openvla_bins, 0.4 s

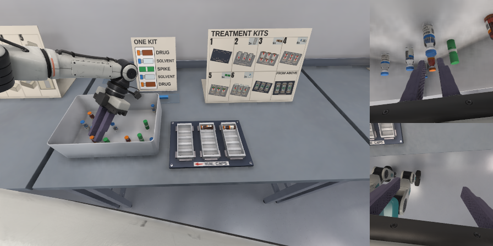R 362 35 182, 0 61 79, 98 14 -11, 128. L -324 45 522, -48 87 14, 78 49 -38, 25. Base. Head 10 52. Camera 487, 0 -61 -79

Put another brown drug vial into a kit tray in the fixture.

128 128 128 128 128 128 255 128 134 135 128 129 127 19 128 128 128 128 128
